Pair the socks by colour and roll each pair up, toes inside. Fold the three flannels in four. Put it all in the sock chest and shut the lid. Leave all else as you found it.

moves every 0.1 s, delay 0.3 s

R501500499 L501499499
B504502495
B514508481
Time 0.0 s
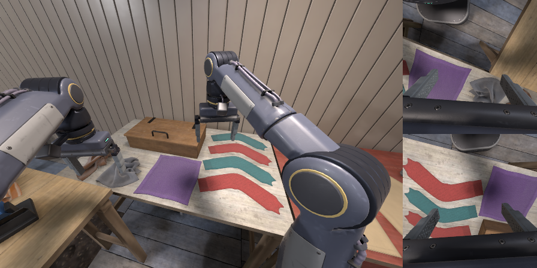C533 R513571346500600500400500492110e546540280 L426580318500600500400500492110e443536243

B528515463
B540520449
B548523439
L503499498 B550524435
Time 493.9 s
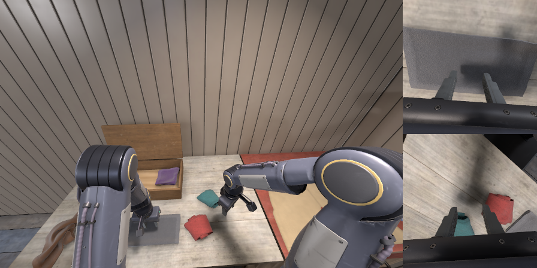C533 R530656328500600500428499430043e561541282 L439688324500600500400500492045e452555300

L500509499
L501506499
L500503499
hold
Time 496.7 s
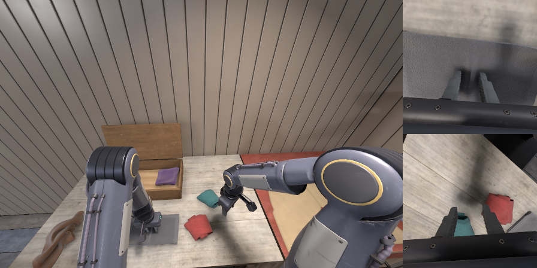C533 R530656328500600500428499430043e560541282 L439697324500600500400500492031e447562308

hold
L500500499500500500492
L500501499
hold
hold
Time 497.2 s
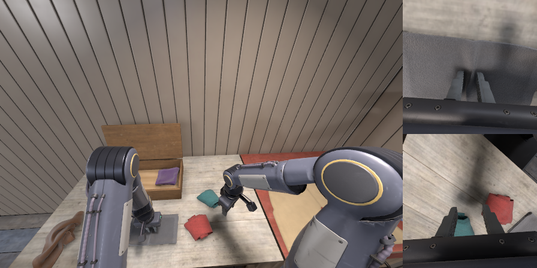C533 R530656328500600500428499430043e560541282 L439697324500600500400500492022e447562308

L500501499500500500492
L500501499500500500492
L500500499500500500495
L500501499500500500495
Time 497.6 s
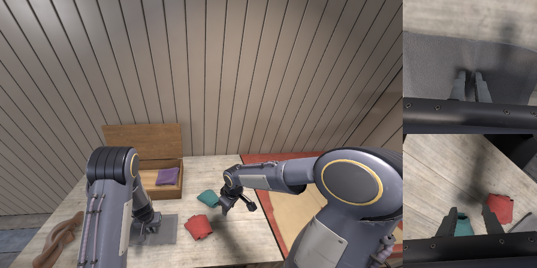C533 R530656328500600500428499430043e560541282 L439697324500600500400500492011e447562308

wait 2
L500501499500501500495
hold
L500501499500500500500
hold
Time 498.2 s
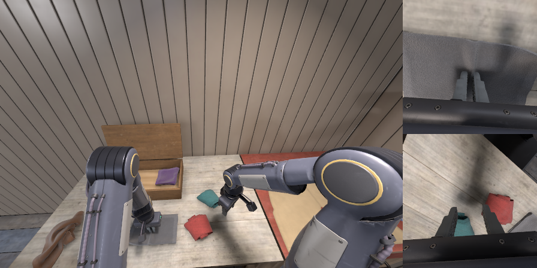C533 R530656328500600500428499430043e560541282 L439697324500600500400500492009e447562308

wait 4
L500498499
L500494499
L500489499
L500484499
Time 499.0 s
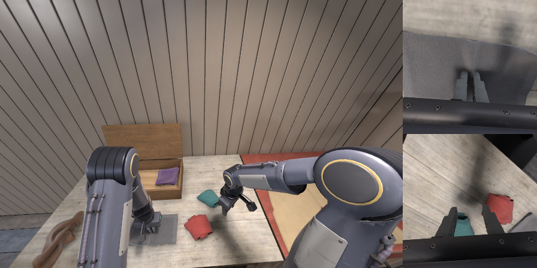C533 R530656328500600500428499430043e560541282 L439697324500600500400500492009e447562308

L500481499
L500479499
L500477499
L499475499
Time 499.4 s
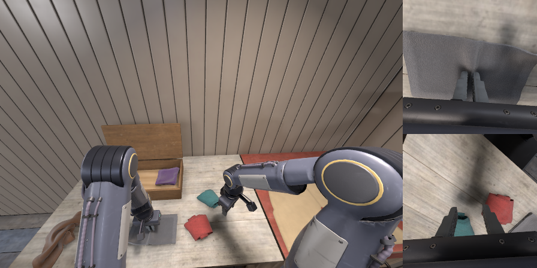C533 R530656328500600500428499430043e561541282 L439691324500600500400500492009e449559304

L499473500
L499472501
L499470502
L498469502
